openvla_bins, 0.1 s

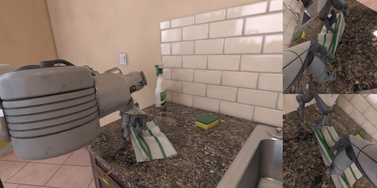R -32 171 659, -5 99 16, 69 -8 72, 28, tips 14 20 134, 16 82 136, 6 47 80, -11 43 71. L -71 131 821, -6 93 37, -83 -26 50, 50, tips 13 -18 134, 25 -84 135, 7 -83 135, -11 -84 131. Camera 1284, -7 -96 -28

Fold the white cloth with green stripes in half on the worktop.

129 129 125 128 128 128 69 128 128 128 128 128 128 128 128 128 128 128 128 128 127 128 128 128 128 124 128 128 128 128 129 129 128 128 128 128 128 128
